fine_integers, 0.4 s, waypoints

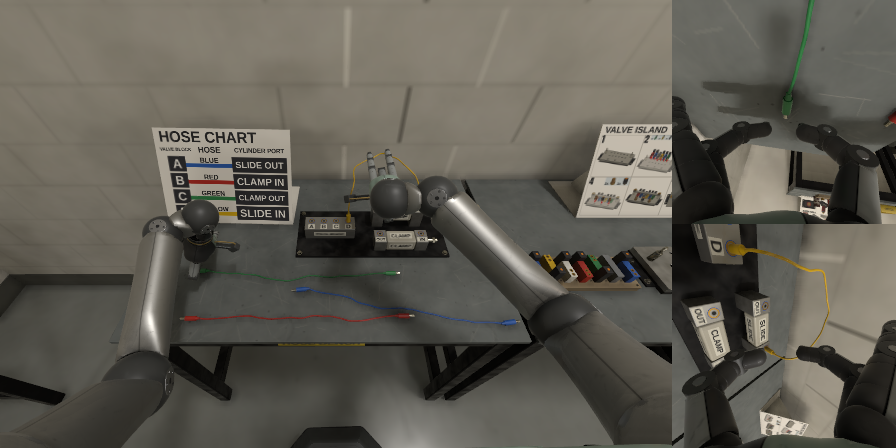R 686 -144 207, 75 -13 -64, 66 15 74, 31, tips 0 -28 128, 23 103 129, 0 21 131, -23 102 129. L 586 374 44, 9 37 -92, -100 2 -9, 25, tips 0 22 129, 23 -103 129, 0 -21 130, -23 -102 129. Base. Camera 134 -2 720, 66 -2 -75, -3 -100 0
68621,-14362,20706,15805,17258,5841,3083,0,-2786,12833,2303,10265,12909,0,2067,13053,-2303,10222,12945,58581,37360,4369,-19754,19710,2913,2491,0,2200,12921,2303,-10277,12881,0,-2062,13017,-2303,-10213,12910,0,0,0

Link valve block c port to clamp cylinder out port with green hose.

63051,-11472,16600,16669,18045,4716,2708,0,-2375,12913,2303,10264,12809,0,1919,12984,-2303,10218,12960,58610,37501,3614,-19754,19710,2913,2519,0,2190,12926,2303,-10335,12811,0,-2119,12975,-2303,-10152,12969,3,-1,0
